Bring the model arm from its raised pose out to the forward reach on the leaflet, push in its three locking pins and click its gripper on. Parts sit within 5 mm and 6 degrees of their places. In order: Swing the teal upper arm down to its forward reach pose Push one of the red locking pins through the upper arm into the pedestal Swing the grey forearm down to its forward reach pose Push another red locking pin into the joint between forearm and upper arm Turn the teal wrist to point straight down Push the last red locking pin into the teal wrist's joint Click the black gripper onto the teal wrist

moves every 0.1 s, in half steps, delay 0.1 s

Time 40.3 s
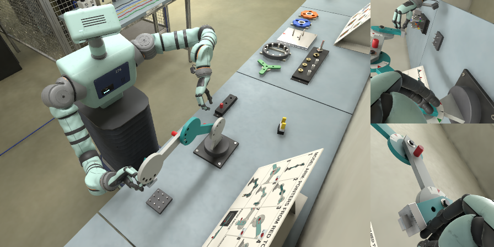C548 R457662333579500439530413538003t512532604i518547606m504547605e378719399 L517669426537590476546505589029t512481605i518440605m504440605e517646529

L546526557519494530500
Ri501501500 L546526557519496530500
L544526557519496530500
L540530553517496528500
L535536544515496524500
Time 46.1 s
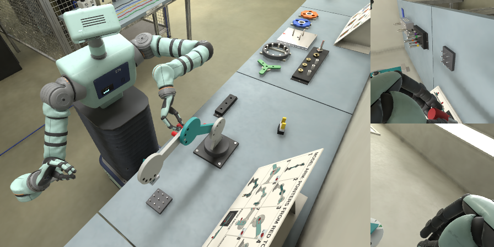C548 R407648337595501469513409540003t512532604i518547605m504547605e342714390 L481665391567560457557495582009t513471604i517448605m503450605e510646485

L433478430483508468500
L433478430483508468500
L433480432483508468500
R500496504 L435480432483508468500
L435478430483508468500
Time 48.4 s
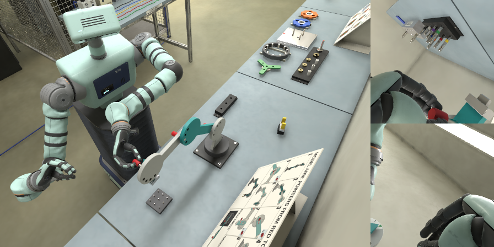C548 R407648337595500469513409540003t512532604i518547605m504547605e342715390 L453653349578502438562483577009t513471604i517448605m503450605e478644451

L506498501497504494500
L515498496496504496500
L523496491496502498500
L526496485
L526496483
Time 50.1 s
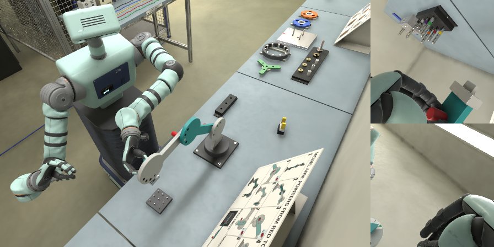C548 R407648337595500469513409540003t512532604i518547605m504547605e342715390 L461653342577497436563482576013t513473604i517446605m503449605e479644451

Lt500510500i500492500m500490500
Lt500515500i500486500m500486500
Lt500516500i500484500m500485500
Li500490500m500489500
Li500496500
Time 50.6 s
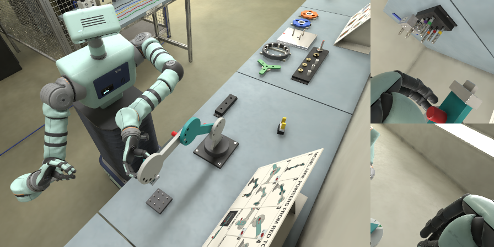C548 R407648337595500469513409540003t512532604i518547605m504547605e342715390 L461653342577497436563482576047t513490605i517429605m503432605e479644451

hold
hold
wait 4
L497496506
L490496515e502492502
L479496526e506494505
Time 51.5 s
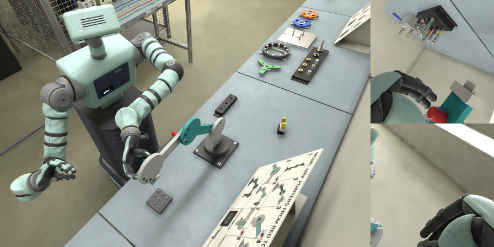C548 R407648337595500469513409540003t512532604i518547605m504547605e342715390 L460653343577497436563482576050t513492604i517429605m503429605e479644451

R500496504 L481496542498498504500
L497496560495492509500
L520494575492486515500
L541492585490482521500
L555492589489480525500e557530545
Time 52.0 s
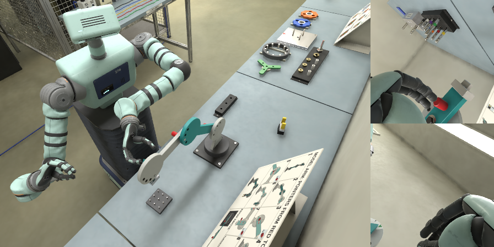C548 R407648337595500469513409540003t512532604i518547605m504547605e342715390 L461653358581502441559491580050t513492604i517429605m503429605e486646456

L561494585489480527500e551530546
L563494581489478527500e545536545
L566496578489476527500e541538547
L568498572489476527500e535536546
L571498568489474527500e533532548
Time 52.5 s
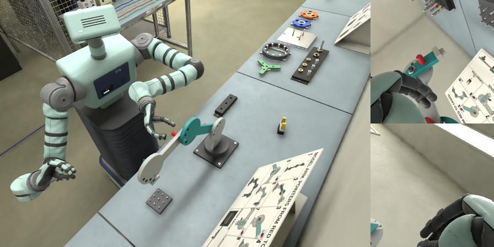C548 R407648337595500469513409540003t512532604i518547605m504547605e342715390 L478653380588518456542513590050t513492604i517429605m503429605e501655469

L571500564489474527500e529530547
L572502560489476527500e525530547
L574502557489476527500e523526547
L574502555491474527500e519522544
L575502551491474527500e517520542
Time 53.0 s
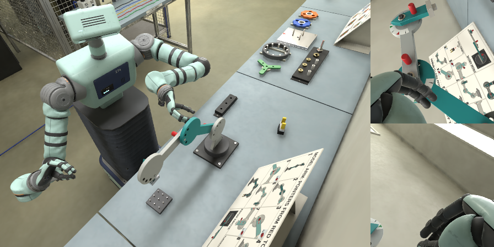C548 R407648337595500469513409540003t512532604i518547605m504547605e342715390 L498654397588538473516530594050t513492604i517429605m503429605e509663483

L573504546489476527500e516516540
L574504544491476527500e514514538
L576504543491474527500e510510535
L576506541491474525500
L572504538491476525500
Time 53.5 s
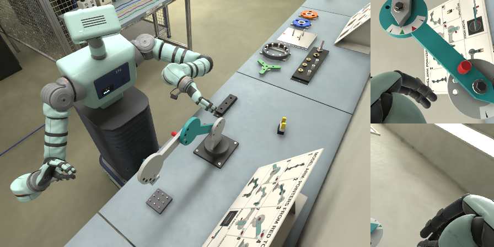C548 R407648337595500469513409540003t512532604i518547605m504547605e342715390 L519657410580559488485539591050t513492604i517429605m503429605e513667495

L570506536491476525500
L571508534491476525500
L571506532491476525500
L571506530491476525500
L571506530489476525500e504492515
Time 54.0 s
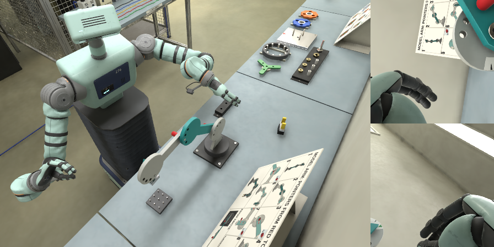C548 R407648337595500469513409540003t512532604i518547605m504547605e342715390 L538660419564577499455538581050t513492604i517429605m503429605e515669502

L569508528489476525500
L569508528491476525500
L570508526491476525500
L568508526491476523500
L568508526491476523500
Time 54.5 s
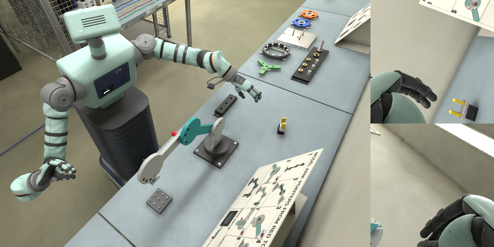C548 R407648337595500469513409540003t512532604i518547605m504547605e342715390 L558664426542591504429530564050t513492604i517429605m503429605e516667504

L568508524491476523500
L566508521491476523500
L566508521491476523500
L566510519489474523500
L562510519489474523500
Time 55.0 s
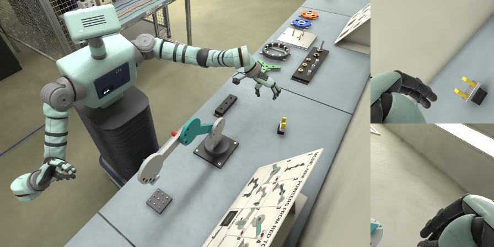C548 R407648337595500469513409540003t512532604i518547605m504547605e342715390 L576668432517598503411514543050t513492604i517429605m503429605e515662500

L560508519492476521500
L550506518494482517500
L533504512495488511500
L517500508498492504500
L504496504500496500500
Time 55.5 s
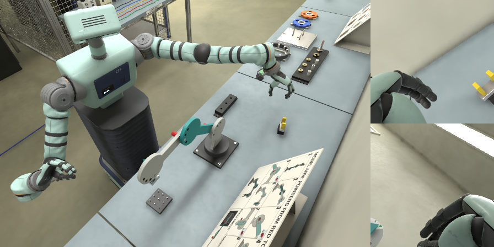C548 R407648337595500469513409540003t512532604i518547605m504547605e342715390 L590671436499600498403499526050t513492604i517429605m503429605e513649489

hold
hold
L498498504
hold
hold
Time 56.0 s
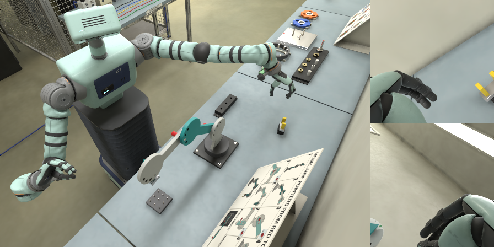C548 R407648337595500469513409540003t512532604i518547605m504547605e342715390 L590671436499600498403500524050t513492604i517429605m503429605e512647487

B504500497
B514500490
B526501482
B530501479
B524500482
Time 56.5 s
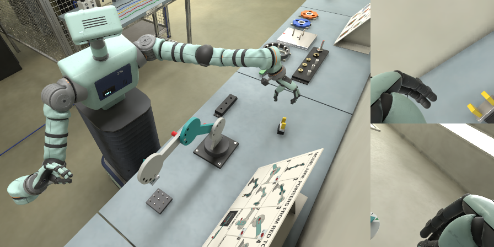C548 R407648331594500465515409539003t512532604i518547605m504547605e344715387 L593670423499600498404500528050t513492604i517429605m503429605e516647479

B512500491
hold
hold
hold
hold
